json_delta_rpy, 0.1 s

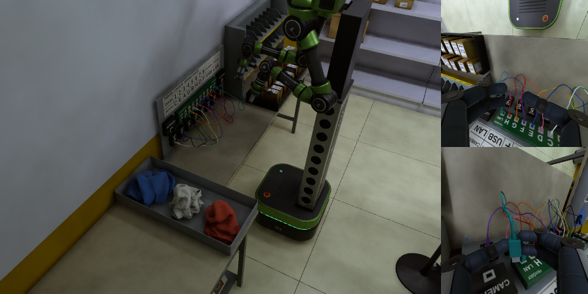R 491 -28 244, 4 53 -85, -21 83 51, 11, tips 0 -14 129, 12 14 130, -12 14 130. L 291 172 302, 28 -38 -88, 9 93 -37, 22, tips 0 20 130, 12 -19 130, -12 -19 131. Base. Camera -375 1806 1490, 35 -65 -67, -88 -48 1

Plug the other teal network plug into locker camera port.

{"right": {"position": {"x": 11.1, "y": -5.4, "z": -13.8}, "rotation": {"roll": -5.8, "pitch": 1.1, "yaw": -2.4}, "grip": 0.00}, "left": {"grip": 0.18}}
